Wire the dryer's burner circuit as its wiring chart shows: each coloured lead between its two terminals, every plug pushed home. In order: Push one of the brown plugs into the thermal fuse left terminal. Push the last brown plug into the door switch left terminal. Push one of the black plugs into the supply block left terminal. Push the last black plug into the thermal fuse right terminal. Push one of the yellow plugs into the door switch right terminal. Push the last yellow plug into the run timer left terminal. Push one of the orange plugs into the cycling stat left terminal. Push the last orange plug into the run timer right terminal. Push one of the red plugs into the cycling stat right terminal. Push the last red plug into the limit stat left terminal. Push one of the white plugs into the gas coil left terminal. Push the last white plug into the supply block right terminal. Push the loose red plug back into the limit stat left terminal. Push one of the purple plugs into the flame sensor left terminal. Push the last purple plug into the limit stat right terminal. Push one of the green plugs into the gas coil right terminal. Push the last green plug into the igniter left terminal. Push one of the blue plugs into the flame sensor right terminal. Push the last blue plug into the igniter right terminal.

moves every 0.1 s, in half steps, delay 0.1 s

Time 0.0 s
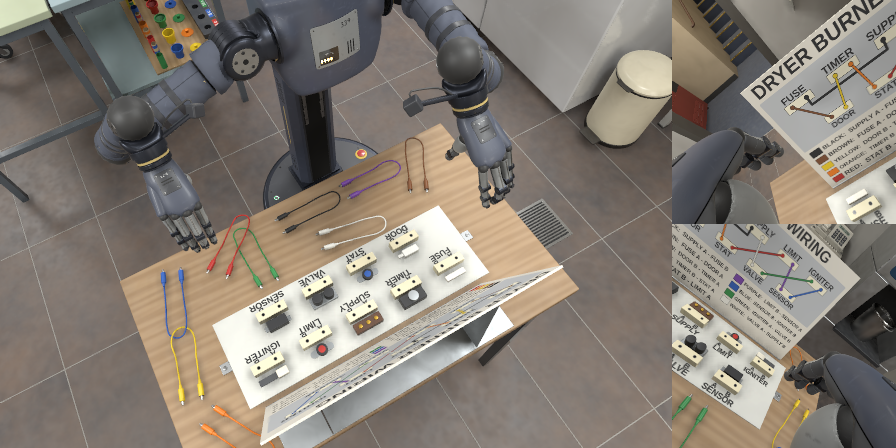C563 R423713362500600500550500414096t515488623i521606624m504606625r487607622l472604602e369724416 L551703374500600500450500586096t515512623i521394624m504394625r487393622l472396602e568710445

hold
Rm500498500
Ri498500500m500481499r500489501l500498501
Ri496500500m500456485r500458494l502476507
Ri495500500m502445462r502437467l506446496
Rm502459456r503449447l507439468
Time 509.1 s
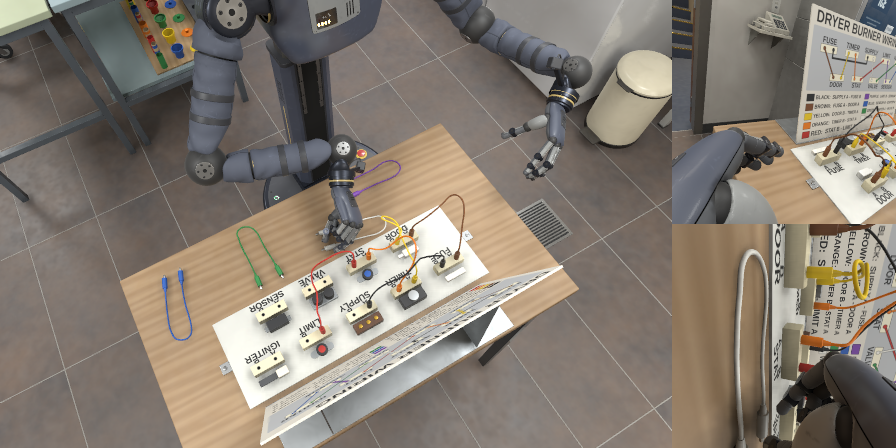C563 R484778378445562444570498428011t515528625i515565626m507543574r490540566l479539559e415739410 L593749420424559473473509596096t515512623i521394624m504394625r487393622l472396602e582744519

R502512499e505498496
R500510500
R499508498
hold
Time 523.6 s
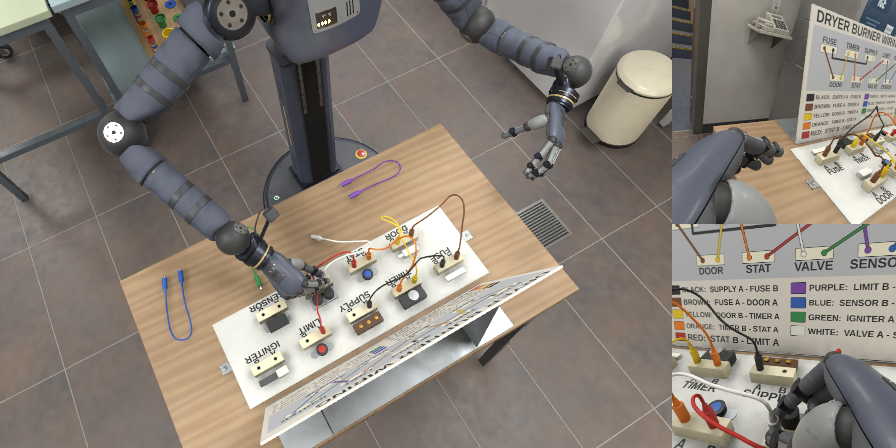C563 R479771352566572520542487410000t515535625i518556626m507545563r490543556l478542551e380709410 L593749420424559473473509596096t515512623i521394624m504394625r487393622l472396602e582744519

R500514500
hold
hold
hold
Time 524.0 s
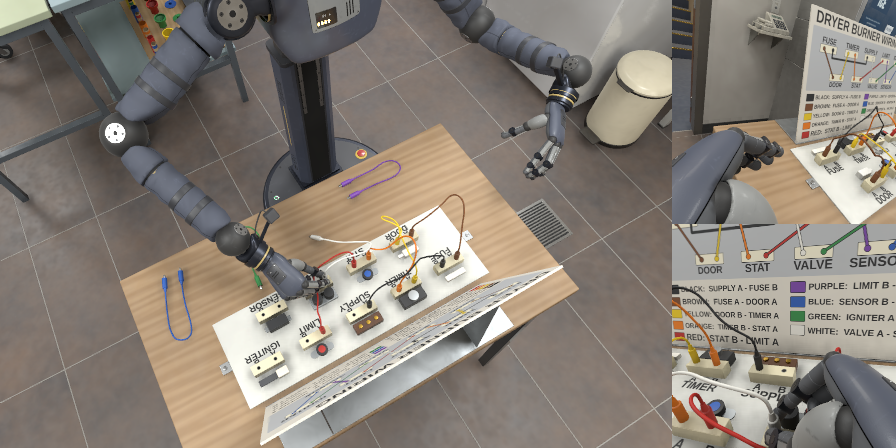C563 R479772352566572520542487410000t516535625i518556626m507545563r490543556l478542551e380710410 L593749420424559473473509596096t515512623i521394624m504394625r487393622l472396602e582744519

hold
R500514500
R498516501
R499518503
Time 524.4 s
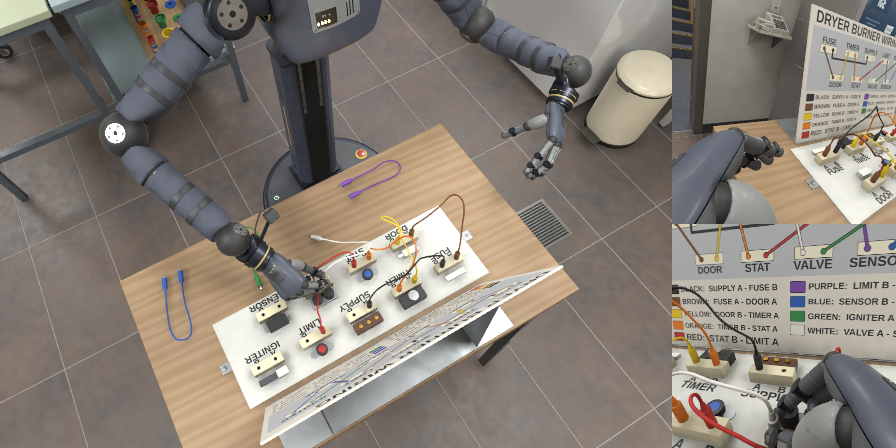C563 R479772352566572520542487410000t516535625i518556626m507545563r490543556l478542551e380710410 L593749420424559473473509596096t515512623i521394624m504394625r487393622l472396602e582744519

R499516503
hold
hold
hold
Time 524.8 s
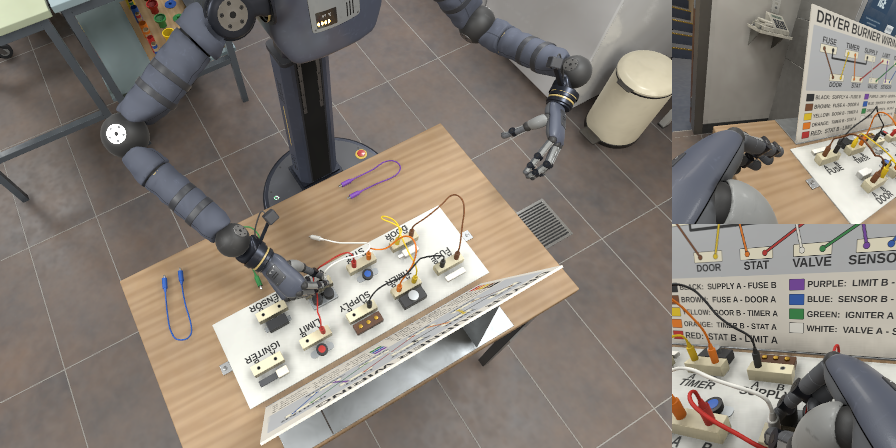C563 R478773352566572520542487410000t516536625i518556627m507545563r490543556l478542551e380711410 L593749420424559473473509596096t515512623i521394624m504394625r487393622l472396602e582744519

hold
R501508502
R501506502
R501504502
R499502503
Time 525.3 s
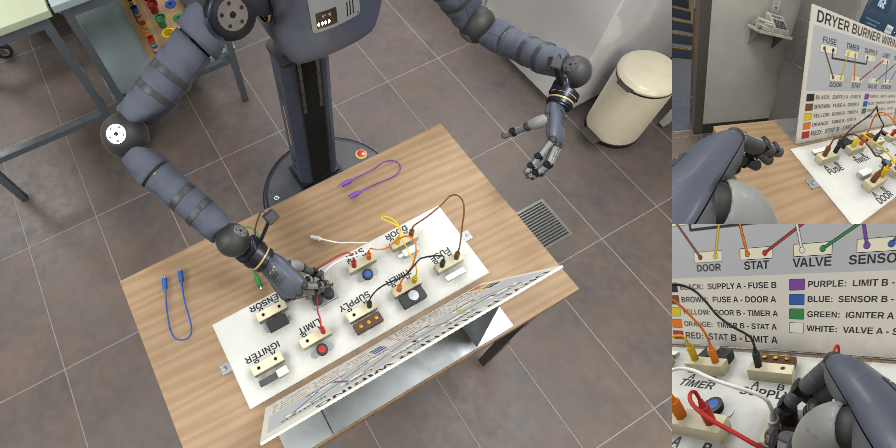C563 R479773352566572520542487410000t516535625i518556627m507545563r490543556l478542551e380710410 L593749420424559473473509596096t515512623i521394624m504394625r487393622l472396602e582744519

R499500503
R501498502
hold
R498498501
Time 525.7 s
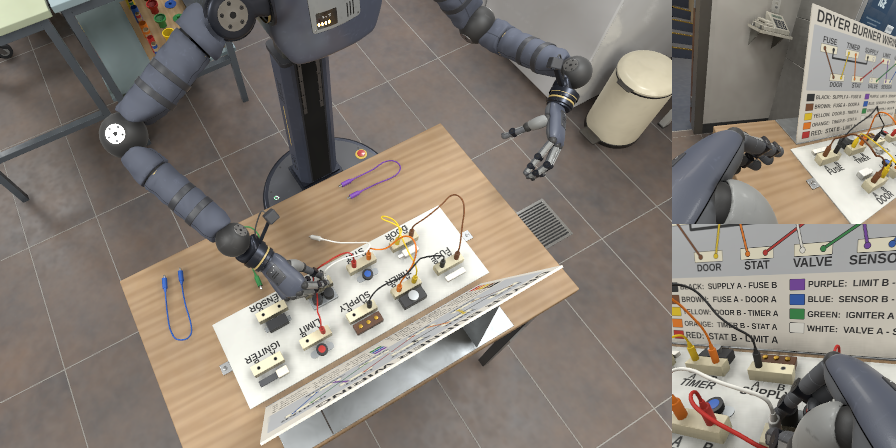C563 R479772352566573521542488410000t515536625i518557627m507545563r490543556l478542551e380710410 L593749420424559473473509596096t515512623i521394624m504394625r487393622l472396602e582744519

hold
hold
hold
hold
Rt501511496i500487495m500499503r500499502l500499501
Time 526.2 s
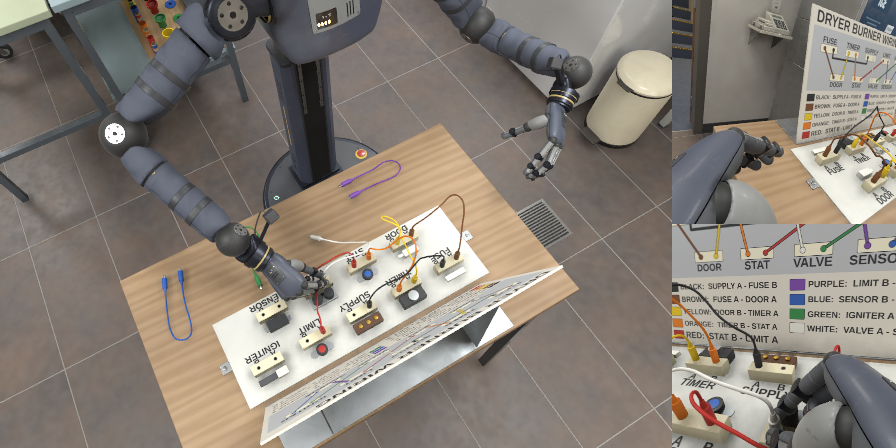C563 R478772352566573521542488410000t515536625i518557627m507545563r490543556l478542551e380710410 L594749420424559473473509596096t515512623i521394624m504394625r487393622l472396602e582744519

Rt501501499i499499498m500498507r500496504l501499503
Rt500494500i498507499m499499507r500498508l501497506
Rt500493500i498508499r500499507l501498507
R500498500t500493500i498508499m500500502
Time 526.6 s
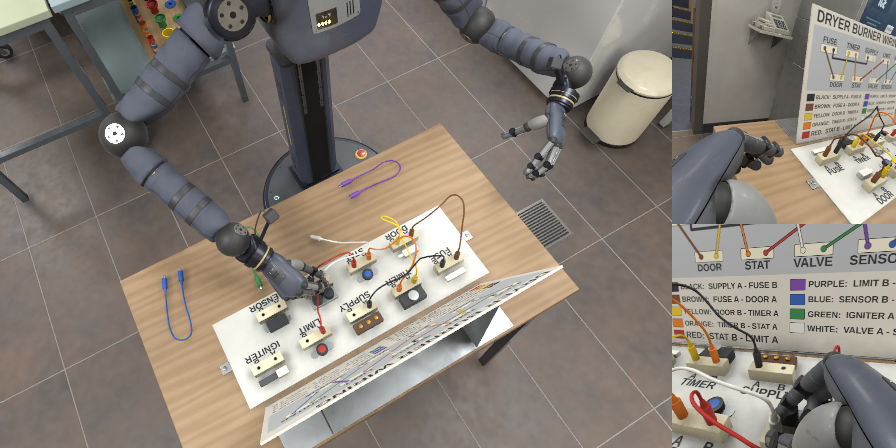C563 R478772352566573520542487410006t515532624i516562625m506544570r490540563l479539557e379710410 L593749420424559473473509596096t515512623i521394624m504394625r487393622l472396602e582744519

Rt500495500i499504500m500500502r500500502
Rt500496500i500501500m500500502r500500502l500500501
Rm500500502r500500501
Rt500498500m500500502
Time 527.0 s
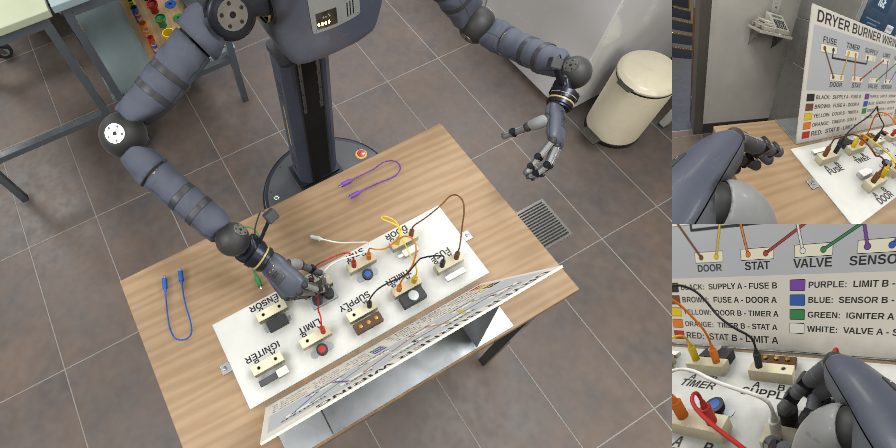C563 R478772352566573521542487410012t515527624i515566625m506543572r490540566l479539559e380710410 L593749420424559473473509596096t515512623i521394624m504394625r487393622l472396602e582744519

Rt500499500m500500502
Rm500500502
hold
Rt500500501
R497494499
R493486499
R490476498
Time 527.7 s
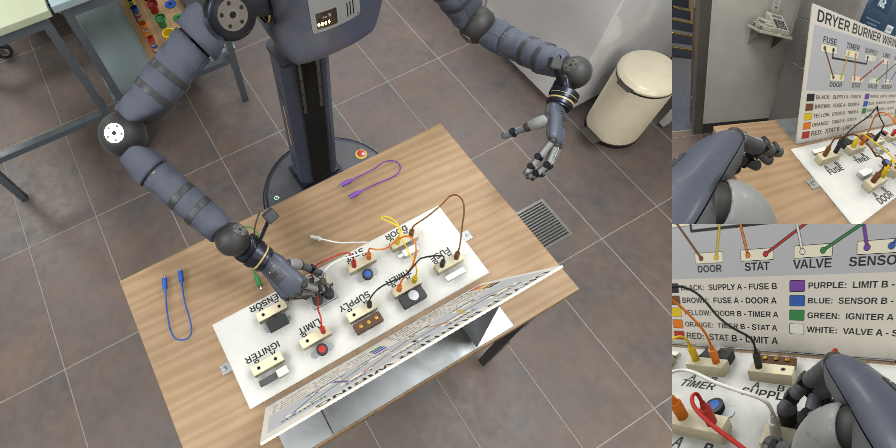C563 R478771352566573520542487410011t515528625i515565625m506543574r490540566l479539559e379709410 L593749420424559473473509596096t515512623i521394624m504394625r487393622l472396602e582744519

R489470496t500500499
R488468497501500502500
R488470499500500504500t499501499
R494474505499502507500
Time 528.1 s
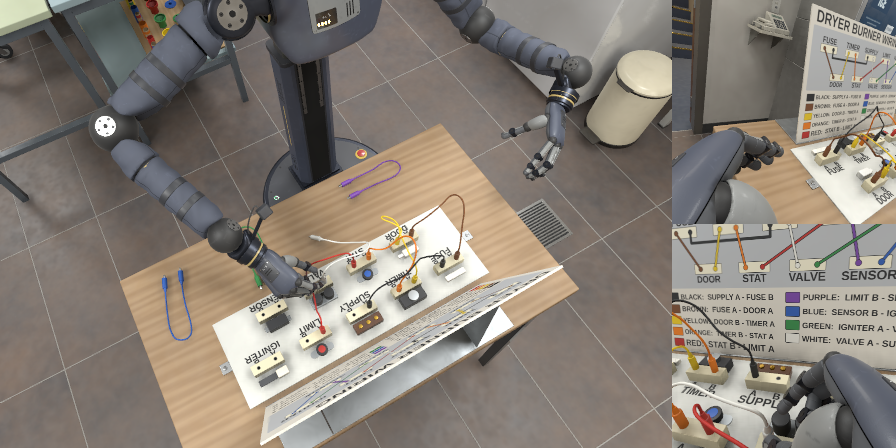C563 R475764352564574520542488410011t515529624i515565625m506543574r490540566l479539559e376703410 L593749420424559473473509596096t515512623i521394624m504394625r487393622l472396602e582744519

R492478511501506511500
R490480516502508513500e491444491
R490480516502508513500e491454495
R489474519500510518500t501499501
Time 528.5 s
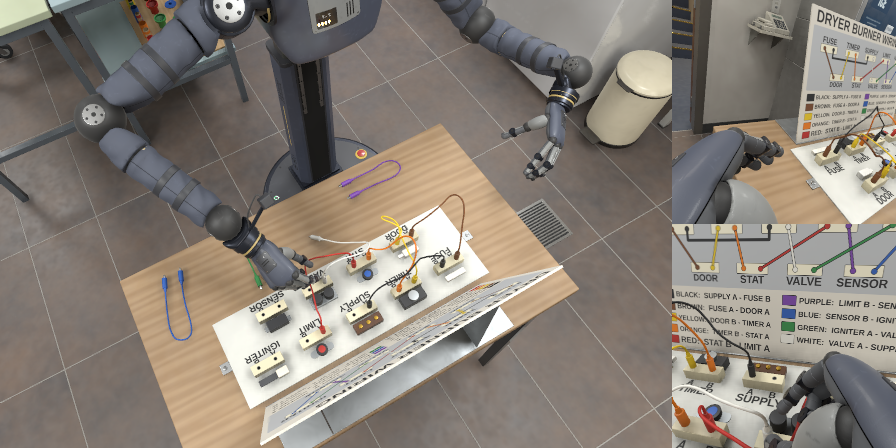C563 R473760354559579518539492408009t515530624i515565625m506543574r490540566l479539559e375692408 L593749420424559473473509596096t515512623i521394624m504394625r487393622l472396602e582744519

R486468522500514524500
R488472526500518529500
R492480526500518529500t500495501
R498492528500518529500t499492502
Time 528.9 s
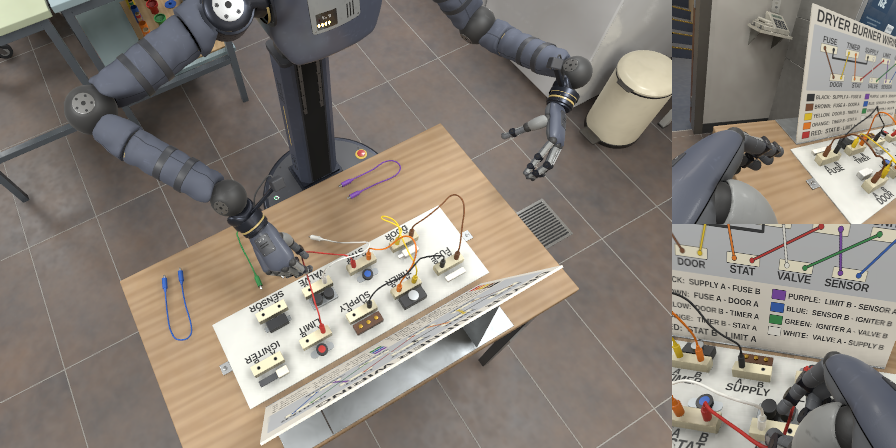C563 R470755358544589511528498404003t516537623i515565625m506543574r490540566l479539559e372689410 L594749419424559473473509596096t515512623i521394624m504394625r487393622l472396602e582744519

R498504532500516529500t499489502
R498508537500516529500t498485503
R498508538502516528500t498482503 L497498504500500500500
R500508542503516530500t497478504
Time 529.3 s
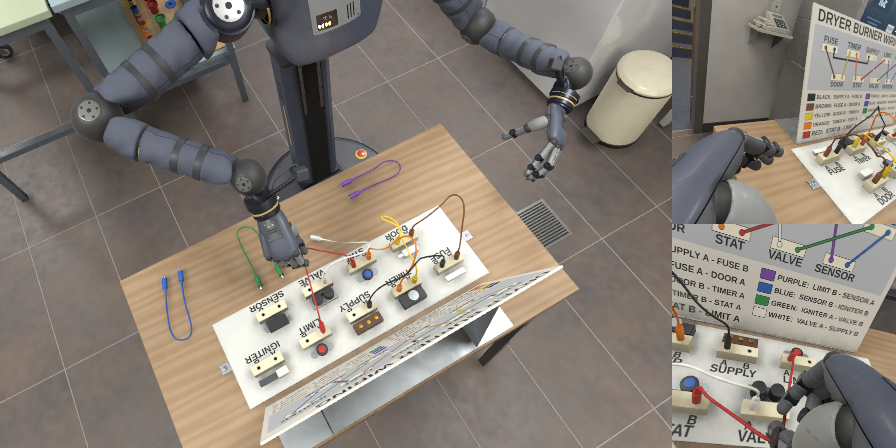C563 R470757363527596506516502401000t517542621i515566625m506543574r490540566l479539559e376693406 L594750419424559474473508596096t515512623i521394624m504394625r487393622l472396602e582744519

R501510544503516530500t497475505
R500512547503516530500t496471505i500498500
R500512538501516530500t499495500
R502516532503516530500t501508499
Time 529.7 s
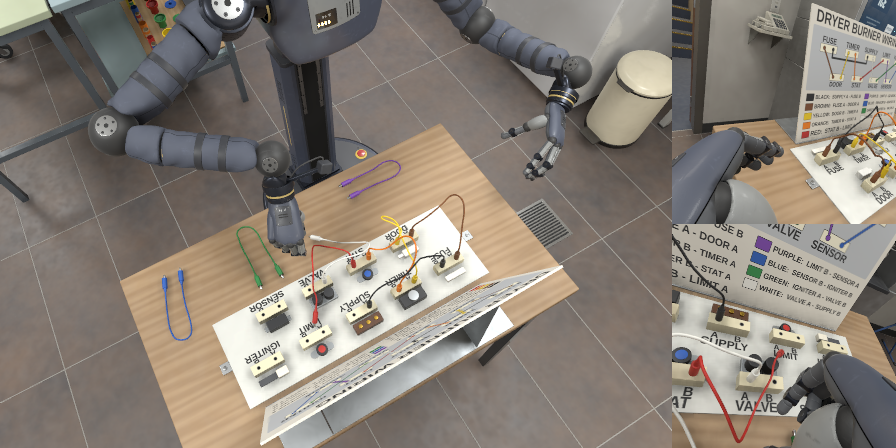C563 R468759372504600505501505400020t514519625i515565625m506543574r490540566l479539559e384699401 L593749420424559473473509596096t515512623i521394624m504394625r487393622l472396602e582744519

R504516527503516530500t501511499 L503502496
R507520528503516530500
R511526528501516530500t500504499
R514530529501516530500
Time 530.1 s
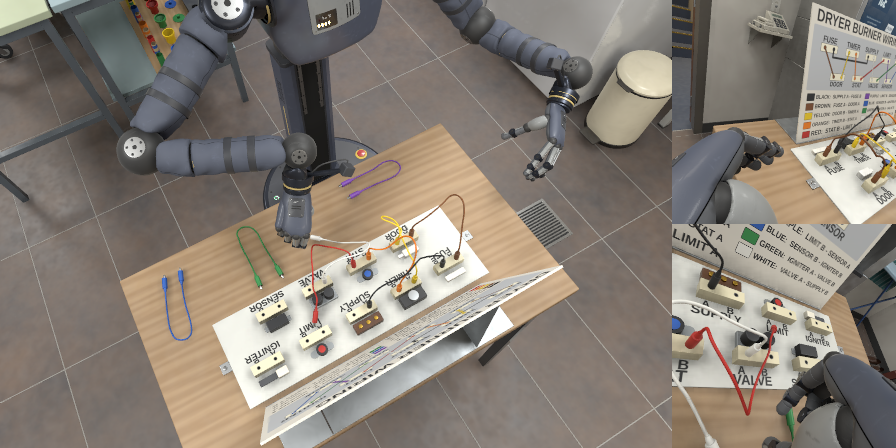C563 R469764377484599506487504401010t515528624i515565625m506543574r490540566l479539559e397708395 L593749420424559473473509596096t515512623i521394624m504394625r487393622l472396602e582744519

R515530526501516530500e579534480
R517532525503516530500e584516476
R520534524502514528500e592480460
R515530513499510521500e576468464
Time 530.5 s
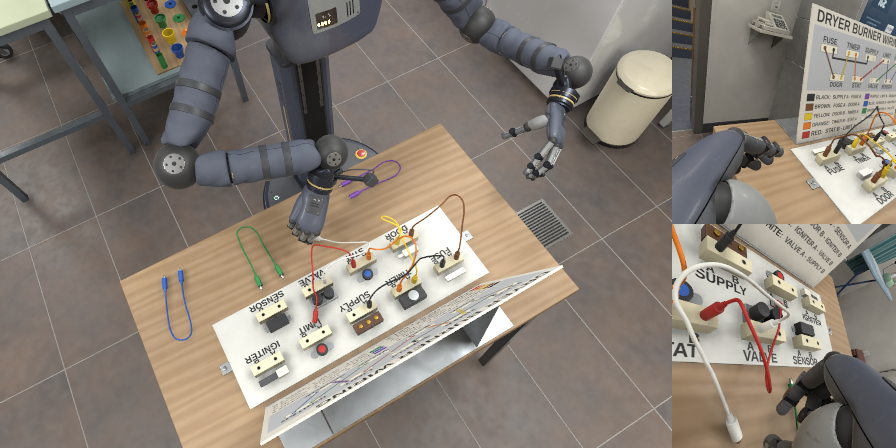C563 R472770382467594510477503403010t515529624i515565625m506543574r490540566l479539559e415711389 L593749419424559473473508596096t515512623i521394624m504394625r487393622l472396602e582744519

R510522502499506512500e547478482
R506520499501504506500
R504518500e518496496
R503514501
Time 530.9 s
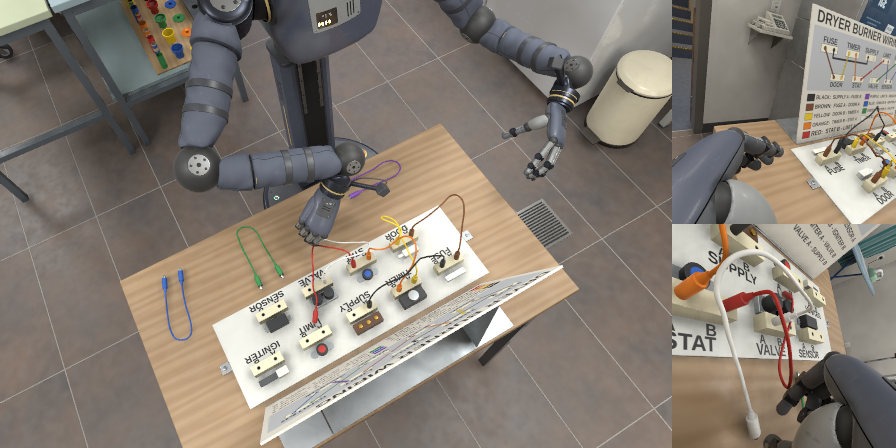C563 R473775382461592511473500404010t515529624i515565625m506543574r490540566l479539559e423708387 L593749420424559473473509596096t515512623i521394624m504394625r487393622l472396602e582744519

R503508501500500500500e509490496
hold
R500502500
hold
